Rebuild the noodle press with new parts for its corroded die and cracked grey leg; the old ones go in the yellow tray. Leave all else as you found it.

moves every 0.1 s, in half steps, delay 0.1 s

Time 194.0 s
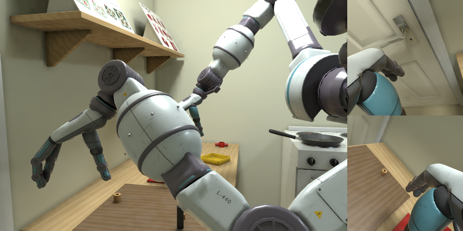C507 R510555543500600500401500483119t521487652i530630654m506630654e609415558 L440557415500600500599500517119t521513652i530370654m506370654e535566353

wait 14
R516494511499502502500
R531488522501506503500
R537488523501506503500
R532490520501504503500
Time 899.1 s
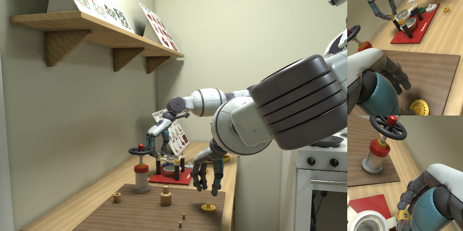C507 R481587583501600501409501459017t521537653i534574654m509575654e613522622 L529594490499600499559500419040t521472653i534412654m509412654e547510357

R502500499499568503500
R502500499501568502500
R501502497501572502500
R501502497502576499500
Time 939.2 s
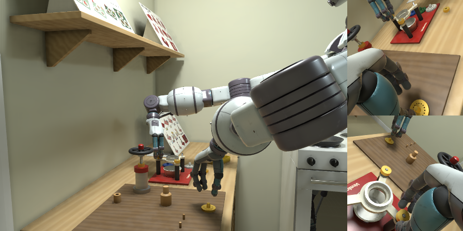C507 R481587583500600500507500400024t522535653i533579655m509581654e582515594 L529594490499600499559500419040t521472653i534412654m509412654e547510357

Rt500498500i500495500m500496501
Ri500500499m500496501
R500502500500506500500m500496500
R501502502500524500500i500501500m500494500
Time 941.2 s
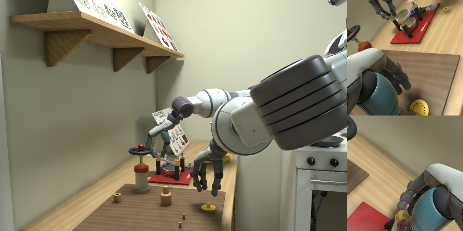C507 R481587582500600499404501529017t519538652i534574654m509576655e611522621 L529594490499600499559500419040t521472653i534412654m509412654e547510357

R502500499503582501500t507510498m499488496e456518457
R502500499502580499500e450518451
R503500501504562498500
R503502501500474500500
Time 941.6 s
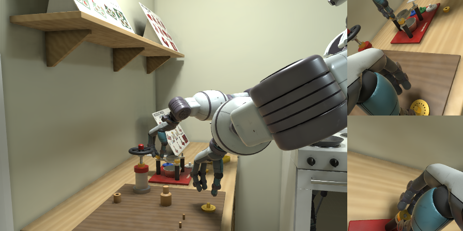C507 R481587582499600498435501576016t523539652i534574654m509578656e603526612 L529594490499600499559500419040t521472653i534412654m509412654e547510357

Rt502509498m499486494e532488533
hold
Rt496508498m500491496
Rt495508498m499489495
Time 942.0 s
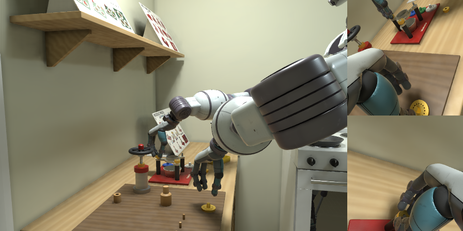C507 R481587582499600498422500563014t528540653i534574654m509575655e607524616 L529594490499600499559500419040t521472653i534412654m509412654e547510357

hold
Rt495508498m500490496
Rt497504499i499498500m500494498 L501498502
Rt500501500i500499500m500499500
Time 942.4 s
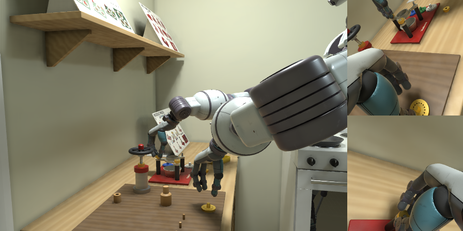C507 R481587582499600498423501563014t527540653i534574654m508576656e607524617 L529594490499600499559500419040t521472653i534412654m509412654e547510357

Rt500499500i500501500m500500499
Rm500500499
Rt500498500i500501500m500500499
Ri500501500m500501500
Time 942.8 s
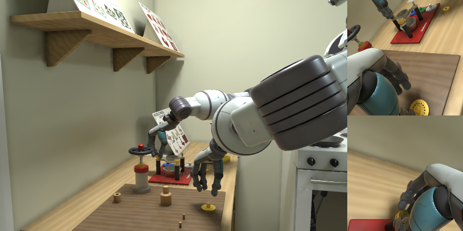C507 R481587582499600498423500563018t527539653i534576654m509578656e607524617 L529594490499600499559500419040t521472653i534412654m509412654e547510357

Rt500495500i500504500m500504500
Rt497494500i500507500m500508499
Rt496495500i499507500m500506499
Rt496498500i500504500m500502499
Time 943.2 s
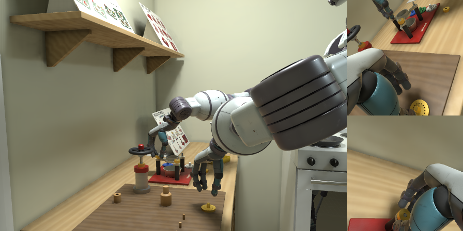C507 R481587582499600498423501563031t525533653i534583654m509585655e607524617 L529594490499600499559500419040t521472653i534412654m509412654e547510357

R500500500502500499500t497500500i500501500
R502500499504500498500i500499500m500498500
R504502498504500498500
hold
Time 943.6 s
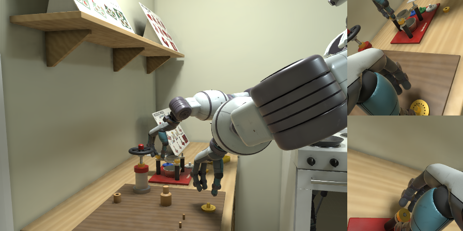C507 R481587582500600500423500563031t522532653i534583654m509584654e607524616 L529594490499600499559500419040t521472653i534412654m509412654e547510357

hold
Rt499500500
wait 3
Rt500501500i500499500m501498500
Rt500504500i500496500m501495500
Rm500495500
Rt500504500i500496500m500495500
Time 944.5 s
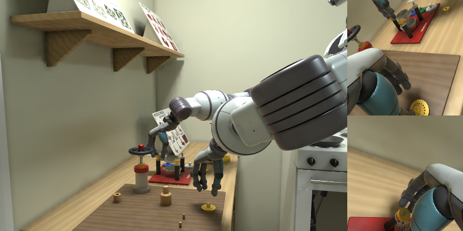C507 R482587582500600500423500563027t521534653i534582654m509581655e606524616 L529594490499600499559500419040t521472653i534412654m509412654e547510357

Rt500503500i500501500m500500499
Rt500503500m500501499
Rt500499500i500499500m500498499
Rt500503499i500496499m500495499
R500500500500502500500t500506499i499495499m499494499
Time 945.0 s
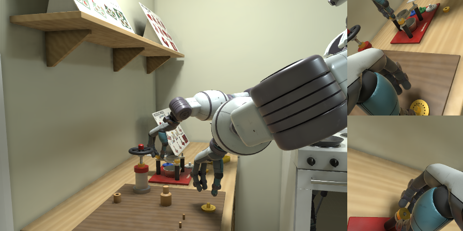C507 R482587582500600500423500563022t522538653i534580655m509579655e607524616 L529594490499600499559500419040t521472653i534412654m509412654e547510357

R499500498500510500500t500505499
R501500497500518500500t501506498i499496499m500495498
R502500499500522500500t501507498i500496499m500494498
R502500499502524499500t502508498i500495499
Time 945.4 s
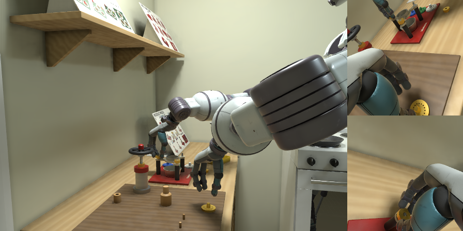C507 R482587582500600500430500571020t521539652i534579654m509579655e605525614 L529594490499600499559500419040t521472653i534412654m509412654e547510357

R502500499502524499500t502510498i499495499m499492498
R502500499500524500500t503511497i499495499m499492497
R502500499500524500500
R499500498502524499500
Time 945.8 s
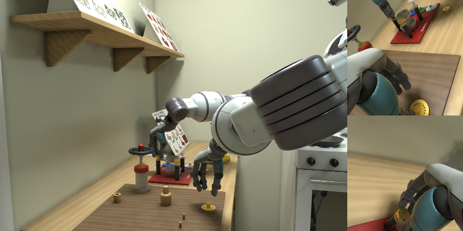C507 R482587582500600500444500583017t520540652i534578654m508577654e602527611 L529594490499600499559500419040t521472653i534412654m509412654e547510357

R499498498502524499500i498494498e478498480
R500498500502524499500e479498481
R500500500500524500500e481502480
R503500501500524500500
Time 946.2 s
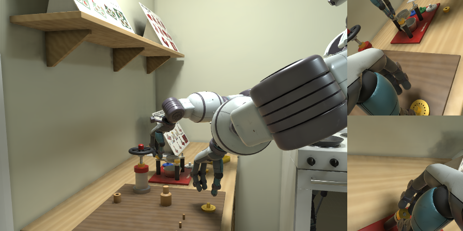C507 R481587582500600500459500591016t520540652i534577654m508577654e598527607 L529594490499600499559500419040t521472653i534412654m509412654e547510357

hold
R503500501502506499500
hold
R501500502500500500500
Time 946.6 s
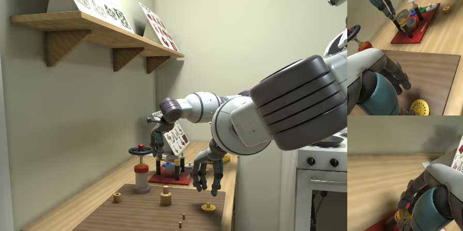C507 R481587582500600500465500594016t519541652i534578654m508577654e596528605 L529594490499600499559500419040t521472653i534412654m509412654e547510357

hold
hold
R503500501500500500500
Rt505509498m500493497
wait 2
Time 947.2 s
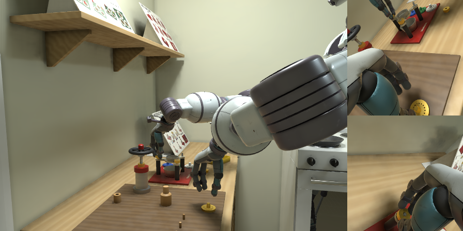C507 R481587582500600500464500593019t519539652i534579654m509579655e596528605 L529594490499600499559500419040t521472653i534412654m509412654e547510357

Rt503505499i499497499m500496499
Rt500501500i500499500m500499500
Rt500499500i500501500m500501500
hold
Rt500499500i500501500m500501500
Rt500499500m500501500
R500500500t500495500i499504500m500505500
Rt501493501i499506500m500506500
Ri499507500
Rt502497501i500502500
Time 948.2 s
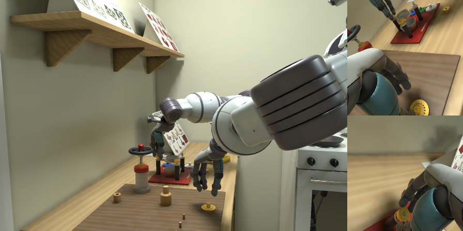C507 R482587582500600500464500593032t520533653i533586654m509585655e596528605 L529594490499600499559500419040t521472653i534412654m509412654e547510357

Rt501498500
Rt501499500
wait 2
R500482500500496500500t500499500
R500464500500492500500i500501500m500501500
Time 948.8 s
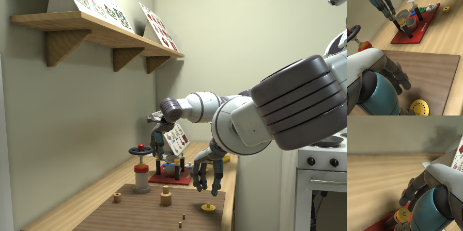C507 R482587582500600500464500593034t521531653i534585654m509585655e597527605 L529594490499600499559500419040t521472653i534412654m509412654e547510357

R504450503500486500500t500499500
R512452505500480500500
R525464510500474500500e537478546
R537482515500468500500e553482556
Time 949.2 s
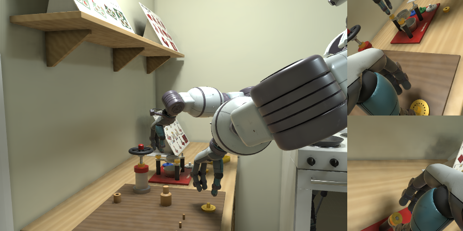C507 R483577583500600501453499588036t521530653i534586654m509586655e601523612 L529594490499600499559500419040t521472653i534412654m509412654e547510357

R545496518498464501500
R549500517497462499500t500499500
R550500519497462499500
R549500517497462499500
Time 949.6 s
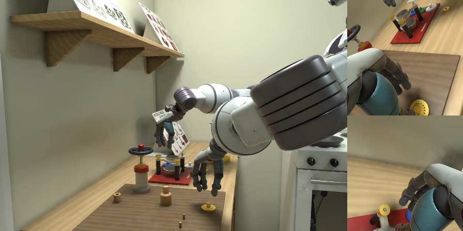C507 R493576586500600501431499573036t521530653i534586654m509586655e615521624 L529594490499600499559500419040t521472653i534412654m509412654e547510357

R549500517498464501500
R549502517500464500500e572482544
R550502519499462498500e571478542
R550500519497462499500i500501500m500501500e571480538
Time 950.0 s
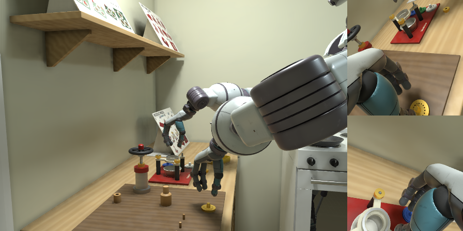C507 R503576590500600501414499551036t521529653i534586654m509586655e630518633 L529594490499600499559500419040t521472653i534412654m509412654e547510357

R550502519497464499500e572482535
R548502518497464499500e569480530
R547506517497462499500e566480527
R546512515498462501500
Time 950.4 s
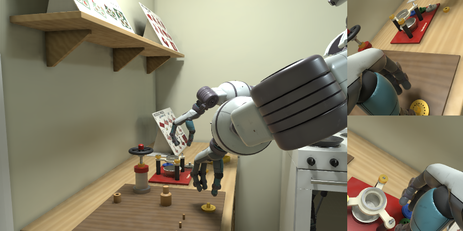C507 R513576594500600501404500526037t521529653i534587654m509587655e644514639 L529594490499600499559500419040t521472653i534412654m509412654e547510357

R544520511497462499500
R540524509497464499500
R541530506497464499500
R544536502497462499500
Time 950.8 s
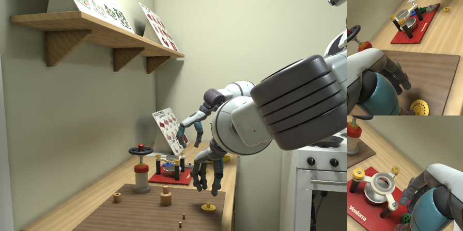C507 R521579596500600501400500502037t521529653i534587654m509587655e652512642 L529594490499600499559500419040t521472653i534412654m509412654e547510357

R544536502499462498500
R544534502499464498500
R541532506498464501500e529488508
R539534507498462501500e523490506
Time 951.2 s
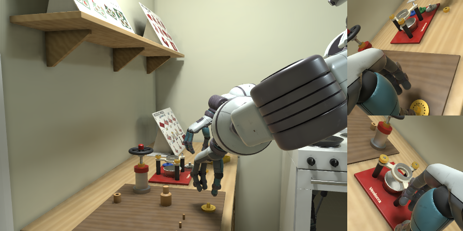C507 R531586596500600501403500475037t521529653i534587654m509587655e660511644 L529594490499600499559500419040t521472653i534412654m509412654e547510357

R537538506497464499500e517498503
R532540502497466499500
R521546501499474498500
R508548498499482498500
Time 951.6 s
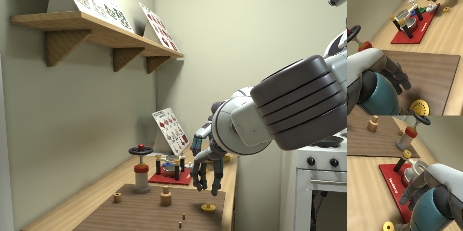C507 R539595597499600500414499448037t521529653i534587654m509587655e664511645 L529594490499600499559500419040t521472653i534412654m509412654e547510357

R502542499499488498500
R500528500500492500500
R501514502
hold
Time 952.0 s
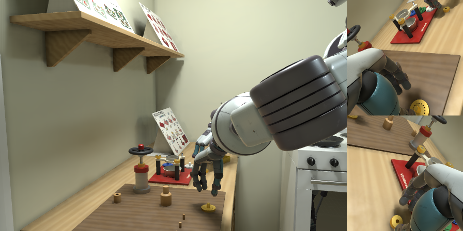C507 R539602597500600500419500441037t521529653i534587654m509587655e662514644 L529594490499600499559500419040t521472653i534412654m509412654e547510357

R500500500
hold
hold
R500502500
R501506502
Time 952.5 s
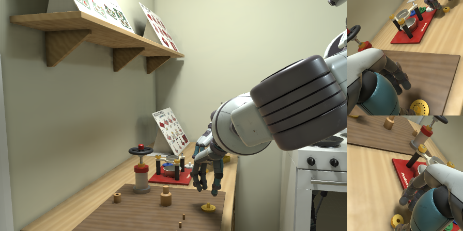C507 R539603597500600500419500442037t521529653i534587654m509587655e662514643 L529594490499600499559500419040t521472653i534412654m509412654e547510357

R501510502i500499500
R500512500
R500512500
R500512500i500501500m500499499
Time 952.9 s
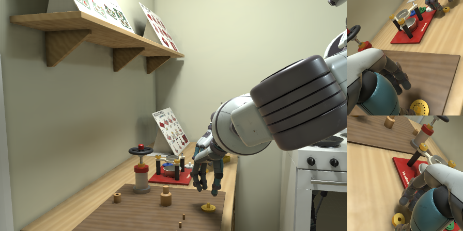C507 R540604597500600500419500441037t521529653i534586654m509587655e662514643 L529594490499600499559500419040t521472653i534412654m509412654e547510357

R500512500t500501500i500499500
R500512500i500499500m500499500
R500512500i500499500
R499512498t501502500
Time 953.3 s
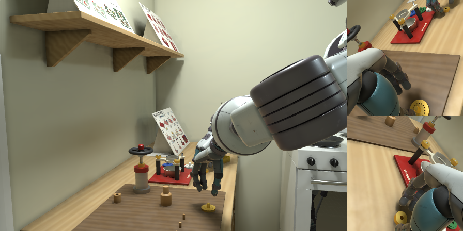C507 R540607597500600500419500442036t521530653i534586654m509586654e662516643 L529594490499600499559500419040t521472653i534412654m509412654e547510357

R501512497t501500500
R502510499
R501508502
hold
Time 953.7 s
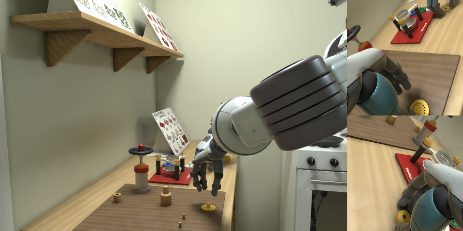C507 R540610597500600500419500442035t522530653i534586654m509586655e662517642 L529594490499600499559500419040t521472653i534412654m509412654e547510357

R500502500
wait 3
Rt500501500i500499500m500498500
Rt500504500i500496500m500495500
Ri500496500
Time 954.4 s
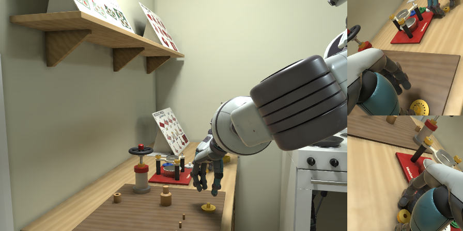C507 R540610597500600500419500442034t522531653i534585654m509585655e661517642 L529594490499600499559500419040t521472653i534412654m509412654e547510357

Rt499504500i500496500m500495500
Rt499504500i500496500m500495500
Ri500496500m500495500
Rt500504500i500495500m500495500
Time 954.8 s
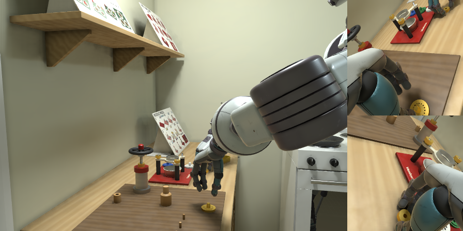C507 R540610597500600500419500442023t521536653i534580654m509578655e661517642 L529594490499600499559500419040t521472653i534412654m509412654e547510357

Rt500499500i500495500m501500500
Ri500495500
Rt500501500i500500499m500498499
Rt501507499i500499500m500495499
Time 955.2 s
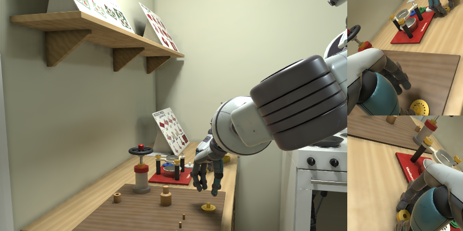C507 R540610597500600500419500442021t521535653i534575655m509578655e661517642 L529594490499600499559500419040t521472653i534412654m509412654e547510357

Rt501511498i499498499m499494498
Rt501511497i499496499
hold
Rm500495498
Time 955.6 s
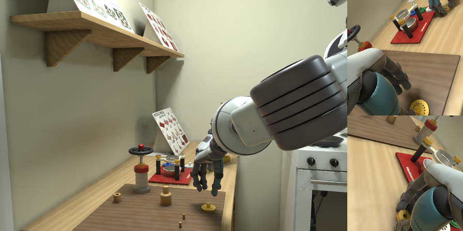C507 R540610597500600500419500442018t522537653i533575654m509576655e661517642 L529594490499600499559500419040t521472653i534412654m509412654e547510357

Rm500494498
Rt500510498
R500498500i499496499
R500486500500494500500t500511497e496488502
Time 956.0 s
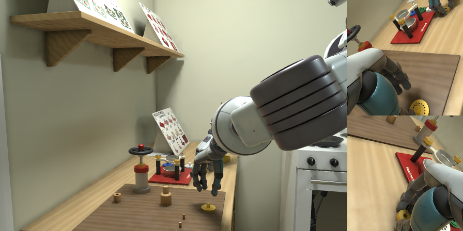C507 R540610597500600500419500442018t522537653i533575654m509576655e661517642 L529594490499600499559500419040t521472653i534412654m509412654e547510357

R500468500500488500500i499495498
R500448500500482500500t501512497m500493497
R504438498499476498500t501512497
R497430499500474500500t501513497i499494499m500492497
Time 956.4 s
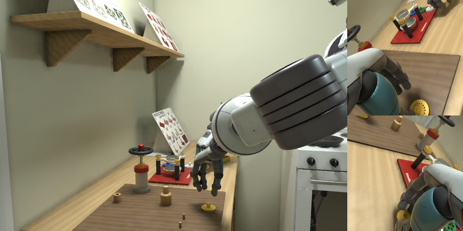C507 R540600597500600500427500432017t522538653i533575654m509576655e661513643 L529594490499600499559500419040t521472653i534412654m509412654e547510357

R495436498500474500500
R487450497499470498500
R481458498499466498500
R476470497499464498500e449496492
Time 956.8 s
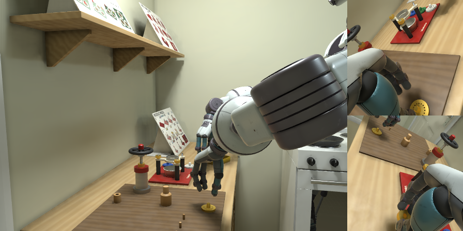C507 R538589596499600500444500417017t522538653i533575655m509576655e657512643 L529594490499600499559500419040t521472653i534412654m509412654e547510357

R473476496501464497500
R471480497501462497500
R471478497500462500500
R473480496500462500500
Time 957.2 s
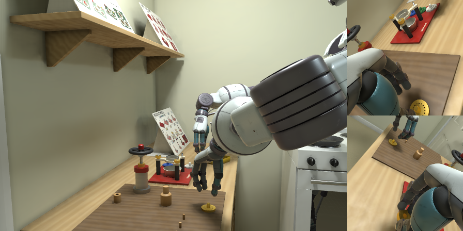C507 R532584596499600500468500405017t522538653i533575655m509576655e645512640 L529594490499600499559500419040t521472653i534412654m509412654e547510357

R472482494499462498500
R470482495501462497500
R470482495502464499500e435492477
R471482497502464499500e436490476
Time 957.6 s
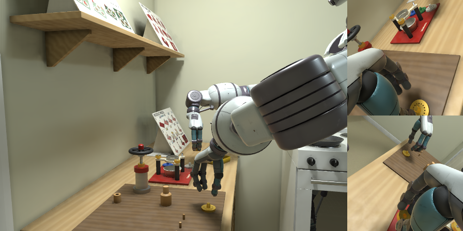C507 R527581595500600499492499400017t522538653i533575655m509576655e635513637 L529594490499600499559500419040t521472653i534412654m509412654e547510357

R473482496502462499500e437490474
R475488495502462499500
R475492495502462499500
R477498494502462499500
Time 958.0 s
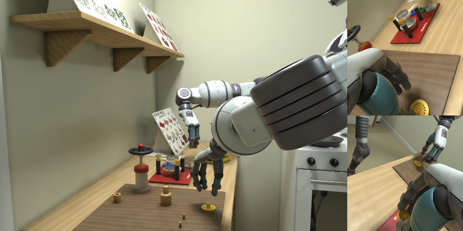C507 R522578594499600499520500402017t522538653i533575655m509576655e622511632 L529594490499600499559500419040t521472653i534412654m509412654e547510357

R477502494502462499500
R478504496502464499500
R478504496502464499500
R478504496502462499500t500513496i500494498m499493497e445488463
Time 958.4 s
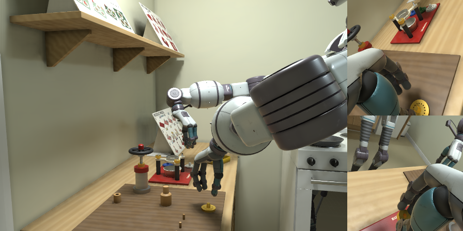C507 R516578593500600499549499413017t522538653i533575655m509576655e608511623 L529594490499600499559500419040t521472653i534412654m509412654e547510357

R478504496502462499500e447486462
R478504496502462499500e449488461
R479506495502464499500
R482508496503470501500
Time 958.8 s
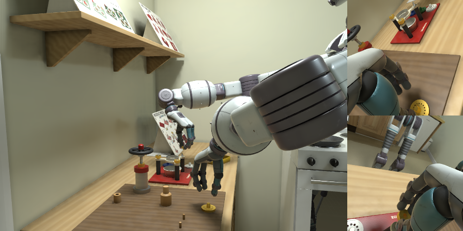C507 R512579592500600499571499430016t521538653i534574654m508576655e597509614 L529594490499600499559500419040t521472653i534412654m509412654e547510357

R486510498503476501500
R493514499502486499500
R497516499
R500512500503500501500
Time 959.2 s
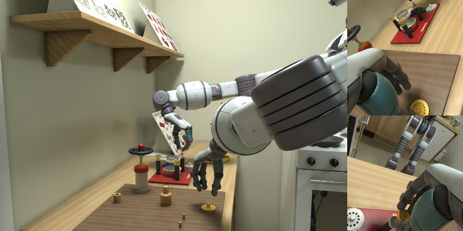C507 R510582592500600499579499438016t521538653i534574654m508576655e593509610 L529594490499600499559500419040t521472653i534412654m509412654e547510357

hold
hold
hold
hold
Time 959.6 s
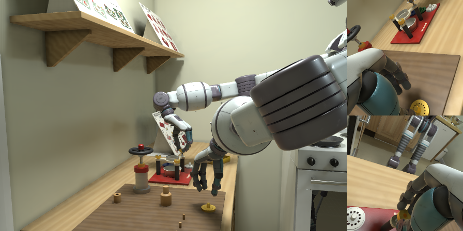C507 R510582592500600500579500438016t521538653i534574654m508576655e593509611 L529594490499600499559500419040t521472653i534412654m509412654e547510357

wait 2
R501502502
R501504502
R501504502
R500502500
